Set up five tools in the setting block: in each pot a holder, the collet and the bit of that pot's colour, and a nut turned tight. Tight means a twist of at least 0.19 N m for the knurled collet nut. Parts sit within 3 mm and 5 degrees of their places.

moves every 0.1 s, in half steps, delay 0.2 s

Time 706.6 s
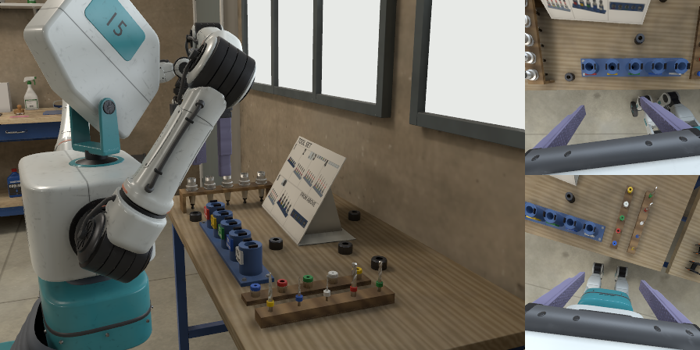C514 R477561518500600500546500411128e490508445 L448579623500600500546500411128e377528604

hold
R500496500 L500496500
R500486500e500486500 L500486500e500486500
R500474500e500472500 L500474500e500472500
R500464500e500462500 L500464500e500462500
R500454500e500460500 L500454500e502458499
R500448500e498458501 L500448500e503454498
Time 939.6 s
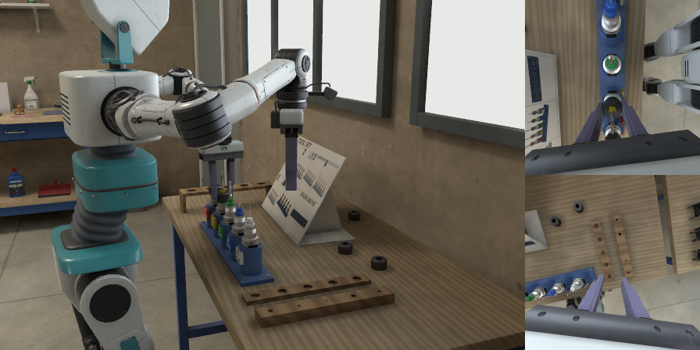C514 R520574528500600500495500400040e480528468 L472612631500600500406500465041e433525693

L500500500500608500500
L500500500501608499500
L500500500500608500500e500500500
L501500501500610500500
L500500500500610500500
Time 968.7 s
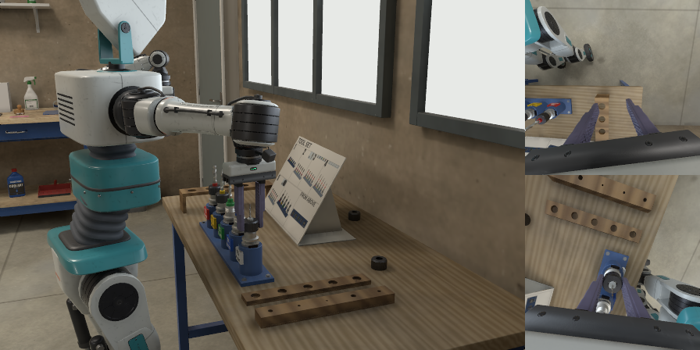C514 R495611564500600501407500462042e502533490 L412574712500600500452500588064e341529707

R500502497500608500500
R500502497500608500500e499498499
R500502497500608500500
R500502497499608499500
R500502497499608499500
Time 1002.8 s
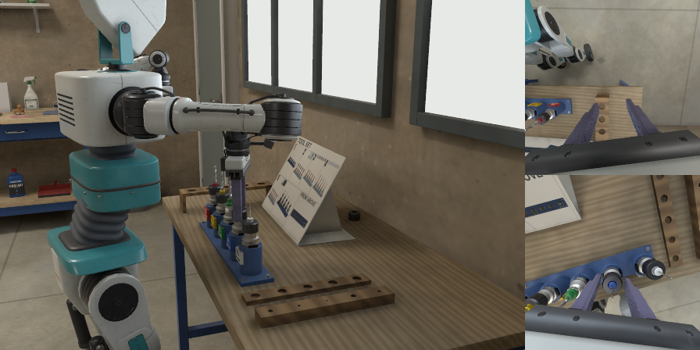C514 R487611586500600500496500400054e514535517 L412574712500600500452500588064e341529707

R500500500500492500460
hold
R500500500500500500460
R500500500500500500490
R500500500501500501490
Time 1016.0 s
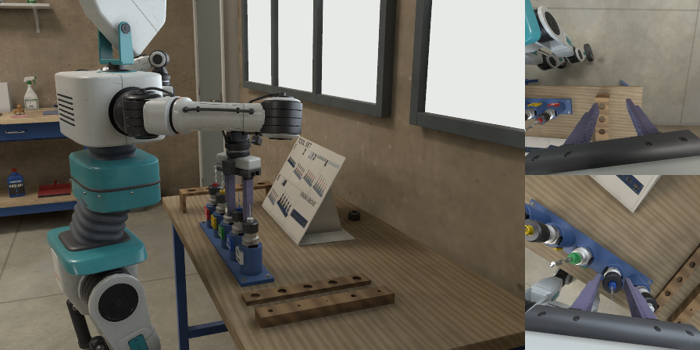C514 R487612586500600500578500437055e514534517 L412574712500600500452500588064e341529707

R500500500500438500500
hold
hold
R500500500499500499460
R500500500500500500460
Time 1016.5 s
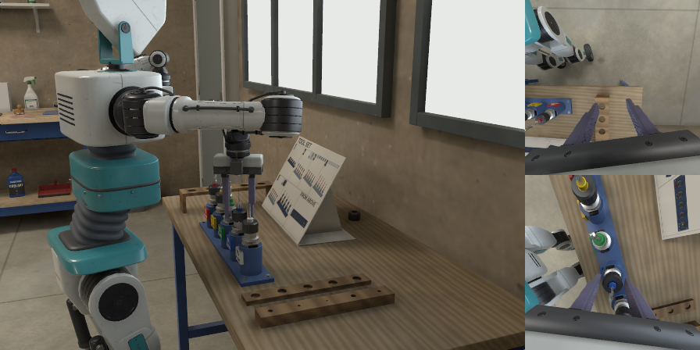C514 R487612586500600500600500491055e514533517 L412574712500600500452500588064e341529707

R500500500500500500460
R500500500500500500460
R500500500500500500490
R500500500500500500490
R500500500500500500490
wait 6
R500500500500546500500
R500500500500594500500e500498497
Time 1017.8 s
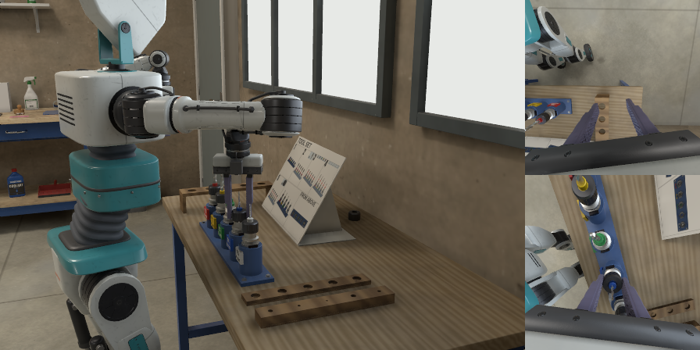C514 R487612586500600500600500491042e515533517 L412574712500600500452500588064e341529707

R500500500500608500500
R500500500500608500500
R500500500500608500500
R500500500500608500500e500504500
R501500499500608500500
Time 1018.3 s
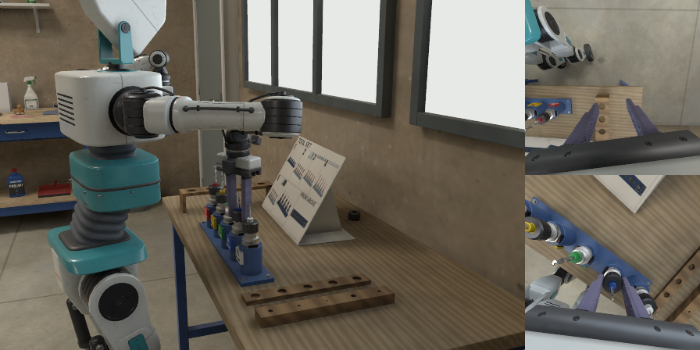C514 R487612586500600500566500425042e514534517 L412574712500600500452500588064e341529707

R501500499500608500500
R501500499500608500500e500500500
R501500499500608500500
R501500499500610500500
R501500499500610500500
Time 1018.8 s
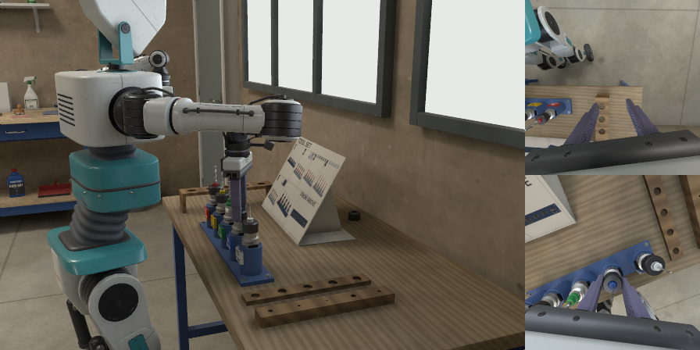C514 R487612587500600500468500405042e514535517 L412574712500600500452500588064e341529707

R501500499500608500500
R501500499500608500500e499504501
R501500499500608500500
R501500499500608500500
R500500497500610500500e499504501
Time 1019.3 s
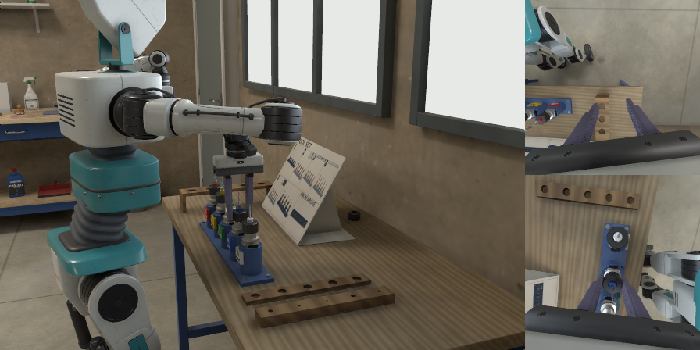C514 R487612587500600500402500480042e514537516 L412574712500600500452500588064e341529707

R499500499500610500500
R499500499500608500500
R499500499500608500500e500502500
R499500499500608500500
R499500499500608500500
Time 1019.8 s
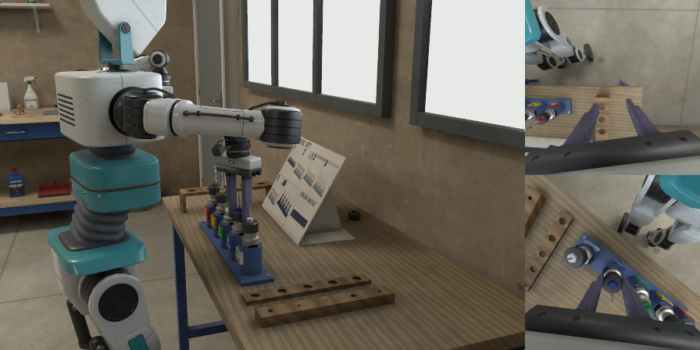C514 R487612587500600500433500575042e514539516 L412574712500600500452500588064e341529707

R500500500500608500500
R500500500500608500500e500502503
R500500500500608500500
R500500500500602500512
R500500500500564500500
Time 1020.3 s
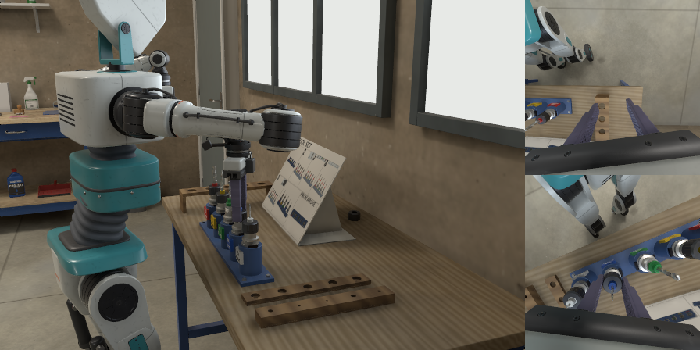C514 R487612586500600500531500595042e514540516 L412574712500600500452500588064e341529707

hold
hold
hold
hold
R500500500500492500500
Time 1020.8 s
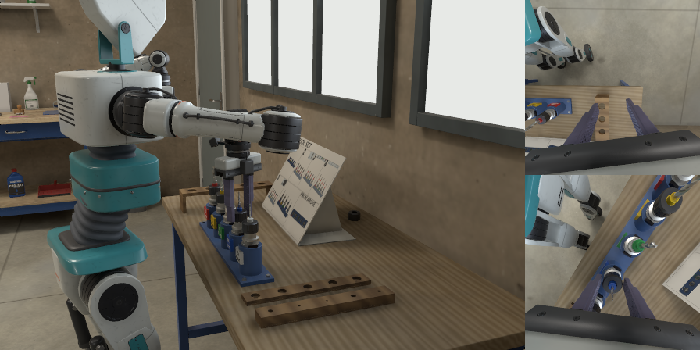C514 R487612586500600500572500570054e514541516 L412574712500600500452500588064e341529707

R500500500500456500500
R500500500500418500500e501490499
R500500500500402500500
R500500500500398500500
R500500500500396500500
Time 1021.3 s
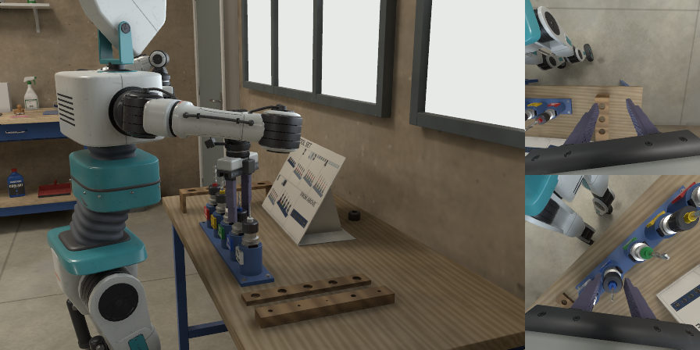C514 R487612586500600500545500589054e514540516 L412574712500600500452500588064e341529707

R500500500500398500500e501488501
R500500500500398500500
R500500500500398500500
R500500500500398500500
R500500500500398500500
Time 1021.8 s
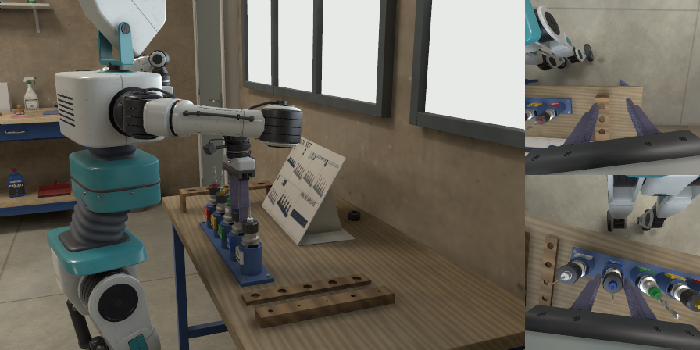C514 R487612586500600500451500587054e514538517 L412574712500600500452500588064e341529707

R500500500500398500500e500492500
R500500500500398500500
R500500500500396500500
R500500500499396501500
R500500500499398501500e501490504
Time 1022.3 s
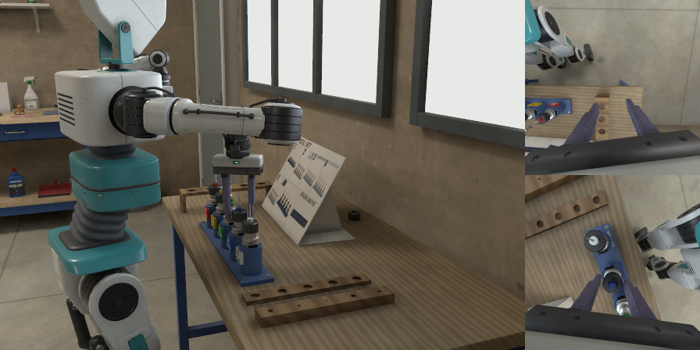C514 R487612586500600500400500507054e514537517 L412574712500600500452500588064e341529707

R500500500500398500500
R500500500500398500500
R500500500500398500500
R500500500500398500500
R500500500500398500500e501490499
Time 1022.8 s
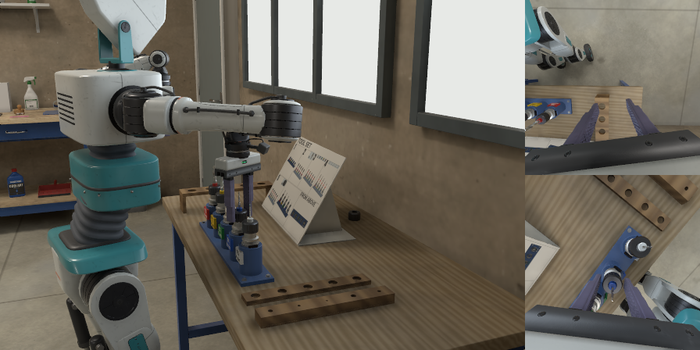C514 R487612586500600500440500420054e514536517 L412574712500600500452500588064e341529707

R500500500500398500500
R500500500500398500500
R500500500500398500500
R500500500500404500500
R500500500499440501500
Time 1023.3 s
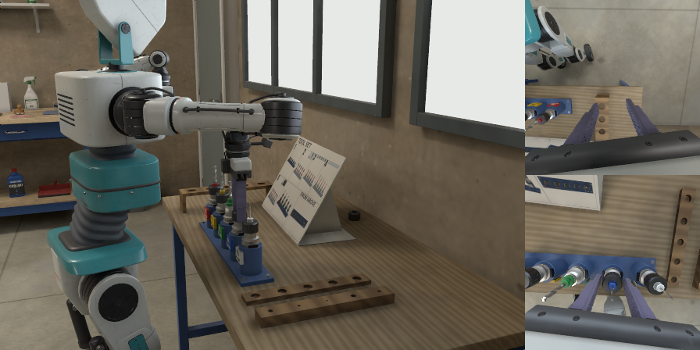C514 R487612586500600501533500406054e514534517 L412574712500600500452500588064e341529707

hold
hold
R500500500501500499460
R500500500501500499460
R500500500500500500460
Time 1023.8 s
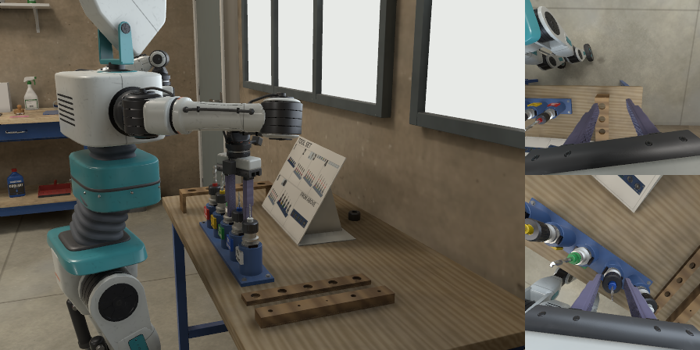C514 R487612586500600500572500430054e514534517 L412574712500600500452500588064e341529707

hold
R500500500500500500460
R500500500500500500490
R500500500500500500490
R500500500500500500490
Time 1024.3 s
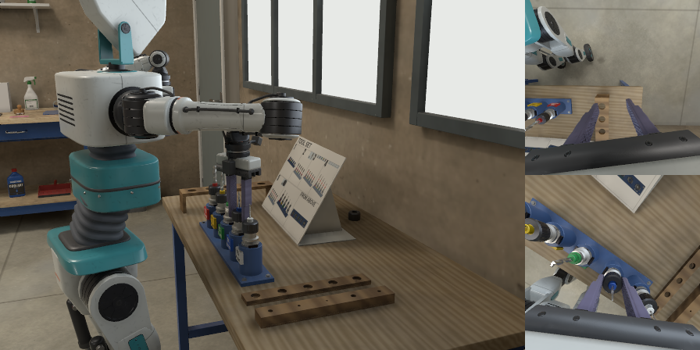C514 R487612587500600500572500431042e514534517 L412574712500600500452500588064e341529707

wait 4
R500500500500546500500e501496501
R500500500500592500500
R500500500500606500500
R500500500500606500500
R500500500500606500500e500500503
R500500500500606500500
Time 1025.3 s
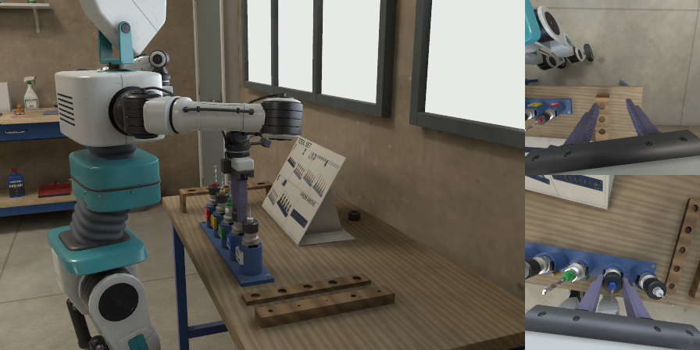C514 R487612587500600500525500403042e514535517 L412574712500600500452500588064e341529707

R500500500500608500500
R500500500500608500500
R500500500500606500500e500502503
R500500500500606500500
R500500500500606500500
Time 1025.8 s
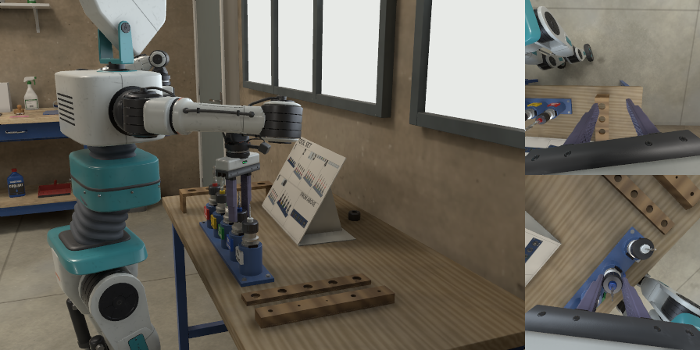C514 R487612587500600500430500429042e514536517 L412574712500600500452500588064e341529707

R500500500500606500500
R500500500500608500500e500504500
R500500500500608500500
R500500500500606500500
R500500500500606500500e500504497
